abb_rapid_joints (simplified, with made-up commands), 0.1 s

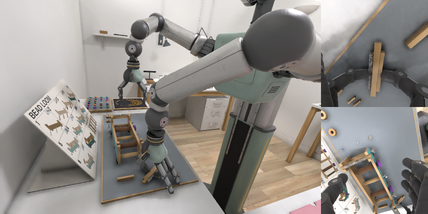R joints 121 42 -122 110 -73 18 -2, 508 -245 203, 0 0 -100, -91 41 1, 99, tips 0 -59 145, 23 58 147, 0 58 147, -23 58 147. L joints 98 14 -126 91 -56 7 -70, 525 78 15, 0 0 -100, 54 -84 0, 17, tips 0 19 128, 23 -93 137, 0 -15 130, -23 -94 136. Torso joints 756. Camera 720 466 456, -43 -82 -37, -90 43 9
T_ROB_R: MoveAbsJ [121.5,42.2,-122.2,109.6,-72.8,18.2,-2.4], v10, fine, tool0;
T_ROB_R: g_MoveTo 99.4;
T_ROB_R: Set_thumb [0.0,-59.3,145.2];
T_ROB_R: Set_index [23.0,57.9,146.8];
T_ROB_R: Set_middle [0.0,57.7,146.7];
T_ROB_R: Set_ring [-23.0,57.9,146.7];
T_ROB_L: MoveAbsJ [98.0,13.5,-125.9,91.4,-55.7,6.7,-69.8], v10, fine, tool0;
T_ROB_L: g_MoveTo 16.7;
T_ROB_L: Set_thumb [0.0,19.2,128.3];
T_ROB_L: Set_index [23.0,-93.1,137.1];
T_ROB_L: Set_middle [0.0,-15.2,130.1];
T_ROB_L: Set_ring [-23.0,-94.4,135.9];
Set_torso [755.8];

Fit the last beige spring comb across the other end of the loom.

T_ROB_R: g_MoveTo 100.4;
T_ROB_R: Set_thumb [0.0,-59.3,145.0];
T_ROB_R: Set_index [23.0,58.2,146.7];
T_ROB_R: Set_middle [0.0,57.7,146.5];
T_ROB_R: Set_ring [-23.0,57.5,146.6];
T_ROB_L: MoveAbsJ [97.9,13.5,-125.9,91.4,-55.7,6.7,-69.9], v10, fine, tool0;
T_ROB_L: g_MoveTo 1.7;
T_ROB_L: Set_thumb [0.0,16.5,127.6];
T_ROB_L: Set_index [23.0,-90.3,139.2];
T_ROB_L: Set_middle [0.0,-9.7,127.7];
T_ROB_L: Set_ring [-23.0,-88.9,139.2];
